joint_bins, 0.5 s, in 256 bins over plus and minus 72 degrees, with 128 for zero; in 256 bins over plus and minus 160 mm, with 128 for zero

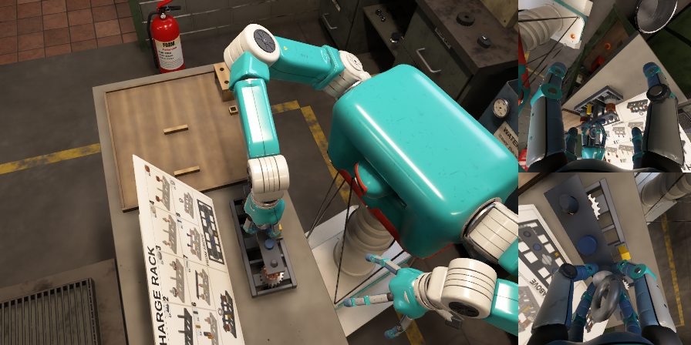R joints 127 38 -96 89 -55 80 155, 445 -41 121, 0 0 -100, -8 100 0, 27, tips 0 -21 123, 21 0 123, 0 20 123, -19 0 123. L joints 142 94 -106 128 -51 69 129, 351 231 187, 18 -36 -92, 33 90 -28, 126, tips 0 73 123, 73 0 123, 0 -73 123, -73 0 123. Torso joints 303. Camera 699 290 1005, -31 -43 -85, -85 53 3

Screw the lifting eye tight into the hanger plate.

127 128 132 126 127 133 109 90 128 117 128 140 128 129 128 140 129 115 128 129 128 128 128 128 128 128 128 255 128 128 128 128 128 128 128 128 128 128 128 128 128
